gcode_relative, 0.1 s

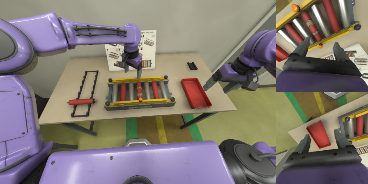R 342 -387 257, 0 0 -100, 21 98 0, 80. L 511 1 212, 1 0 -100, 62 79 0, 80. Base. Head -4 57. Camera 120 -5 612, 54 -3 -84, -6 -100 0

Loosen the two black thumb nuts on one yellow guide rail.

T1 G91 G1 X2.1 Y7.7 Z-4.8 A0.0 B0.1 C-3.4 S75.0
T2 G91 G1 X-6.6 Y8.5 Z-3.4 A0.0 B0.4 C-11.0 S74.8
